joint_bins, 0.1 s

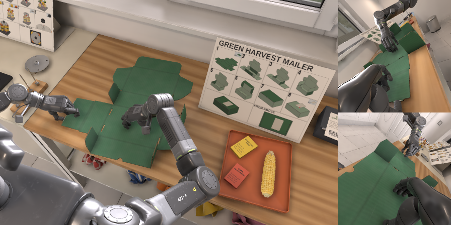R joints 48 25 -52 86 76 -73 -49, 462 -42 776, 1 1 -100, -1 100 1, 70, tips 15 1 124, 21 87 125, 4 87 125, -12 90 122, -27 92 108. L joints 25 58 -38 94 108 -51 -69, 428 247 766, 10 -26 -96, -33 90 -28, 32, tips 15 -14 107, 16 -79 108, 6 -43 74, -10 -40 66, -21 -39 59. Torso joints 268. Base. Camera -32 -372 1728, 53 20 -83, 32 -95 -3

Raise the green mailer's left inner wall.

128 128 128 128 128 128 128 180 128 128 128 128 128 128 128 128 128 128 128 128 128 128 128 128 128 129 127 130 127 127 82 128 128 128 128 128 128 128 128 128 128 128 128 128 128 128 128 128 128 128
